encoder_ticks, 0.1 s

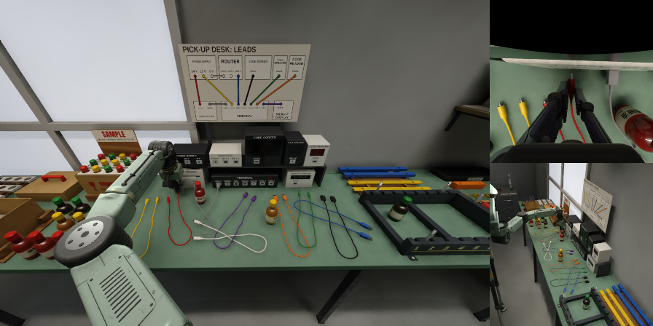R joints -61 91 86 64 -88 -82 -5, 845 319 44, 21 1 -98, 4 -100 0, 11. Torso joints 609. Base. Head 0 33. Camera 246 0 579, 84 0 -54, 0 -100 0
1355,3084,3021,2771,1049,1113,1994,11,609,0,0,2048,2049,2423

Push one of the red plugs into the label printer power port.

1356,3084,3021,2767,1048,1112,1998,0,609,0,0,2048,2048,2423
